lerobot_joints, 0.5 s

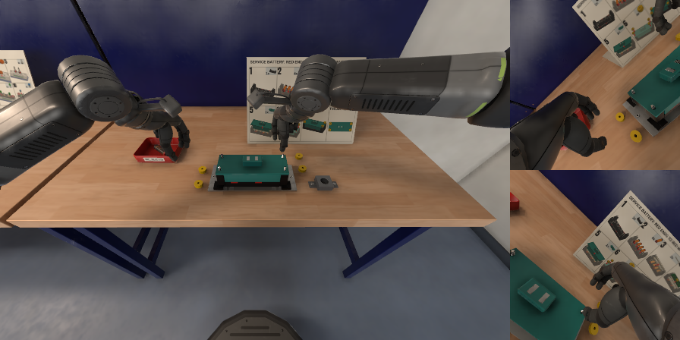R joints 129 28 -111 97 81 -62 66, 584 -74 110, 1 0 -100, 99 13 1, 42, tips 15 18 124, 24 75 126, 6 75 125, -10 39 64, -22 39 59. L joints 99 53 -68 111 70 -86 47, 536 212 117, 0 0 -100, -99 14 1, 41, tips 15 -19 125, 24 -75 125, 6 -75 125, -10 -41 66, -22 -39 59. Torso joints 179. Base. Head 0 36. Camera 166 1 412, 70 0 -71, 0 -100 0
{"right_j1.pos": 129.3, "right_j2.pos": 27.9, "right_j3.pos": -111.1, "right_j4.pos": 96.8, "right_j5.pos": 80.8, "right_j6.pos": -62.0, "right_j7.pos": 65.8, "right_grip.pos": 43, "right_thumb_x.pos": 14.7, "right_thumb_y.pos": 18.2, "right_thumb_z.pos": 124.3, "right_index_x.pos": 23.6, "right_index_y.pos": 74.6, "right_index_z.pos": 125.6, "right_middle_x.pos": 6.0, "right_middle_y.pos": 74.9, "right_middle_z.pos": 125.3, "right_ring_x.pos": -9.7, "right_ring_y.pos": 39.2, "right_ring_z.pos": 63.9, "right_little_x.pos": -21.6, "right_little_y.pos": 39.1, "right_little_z.pos": 59.0, "left_j1.pos": 99.3, "left_j2.pos": 53.0, "left_j3.pos": -68.0, "left_j4.pos": 110.7, "left_j5.pos": 70.0, "left_j6.pos": -85.6, "left_j7.pos": 46.7, "left_grip.pos": 43, "left_thumb_x.pos": 14.6, "left_thumb_y.pos": -18.9, "left_thumb_z.pos": 124.8, "left_index_x.pos": 23.7, "left_index_y.pos": -75.0, "left_index_z.pos": 125.5, "left_middle_x.pos": 6.1, "left_middle_y.pos": -75.1, "left_middle_z.pos": 125.4, "left_ring_x.pos": -10.0, "left_ring_y.pos": -40.5, "left_ring_z.pos": 65.8, "left_little_x.pos": -21.6, "left_little_y.pos": -39.4, "left_little_z.pos": 59.3, "t1.pos": 179.1, "forward.pos": 0.0, "left.pos": 0.0, "turn_left.pos": 0.0, "pan.pos": 0.1, "tilt.pos": 35.6}

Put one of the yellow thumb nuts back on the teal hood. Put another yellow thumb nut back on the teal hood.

{"right_j1.pos": 122.3, "right_j2.pos": 37.5, "right_j3.pos": -110.9, "right_j4.pos": 89.6, "right_j5.pos": 84.8, "right_j6.pos": -53.0, "right_j7.pos": 40.1, "right_grip.pos": 43, "right_thumb_x.pos": 14.8, "right_thumb_y.pos": 18.0, "right_thumb_z.pos": 124.3, "right_index_x.pos": 23.6, "right_index_y.pos": 74.6, "right_index_z.pos": 125.5, "right_middle_x.pos": 6.4, "right_middle_y.pos": 74.9, "right_middle_z.pos": 125.3, "right_ring_x.pos": -9.7, "right_ring_y.pos": 40.2, "right_ring_z.pos": 65.4, "right_little_x.pos": -21.4, "right_little_y.pos": 39.1, "right_little_z.pos": 59.3, "left_j1.pos": 92.7, "left_j2.pos": 48.9, "left_j3.pos": -72.2, "left_j4.pos": 106.6, "left_j5.pos": 66.0, "left_j6.pos": -74.2, "left_j7.pos": 39.4, "left_grip.pos": 43, "left_thumb_x.pos": 14.7, "left_thumb_y.pos": -18.6, "left_thumb_z.pos": 124.8, "left_index_x.pos": 23.7, "left_index_y.pos": -75.6, "left_index_z.pos": 125.4, "left_middle_x.pos": 6.1, "left_middle_y.pos": -75.1, "left_middle_z.pos": 125.3, "left_ring_x.pos": -10.0, "left_ring_y.pos": -40.5, "left_ring_z.pos": 65.9, "left_little_x.pos": -21.4, "left_little_y.pos": -39.4, "left_little_z.pos": 59.3, "t1.pos": 180.0, "forward.pos": 0.0, "left.pos": 0.1, "turn_left.pos": 0.0, "pan.pos": 0.1, "tilt.pos": 35.6}
